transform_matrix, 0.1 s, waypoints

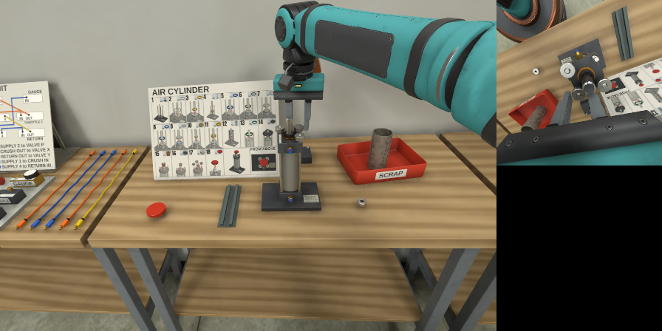R 598 110 221, 0 0 -100, 39 92 0, 29. Base. Camera -18 317 539, 83 -10 -56, -17 -98 -9
matrix: -0.919 0.394 0.001 0.598 0.394 0.919 -0.002 0.110 -0.002 -0.001 -1.000 0.221; gripper: 0.029
base: 0.000 0.000 0.000

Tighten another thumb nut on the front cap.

matrix: -0.923 0.384 0.003 0.598 0.384 0.923 0.000 0.109 -0.003 0.001 -1.000 0.222
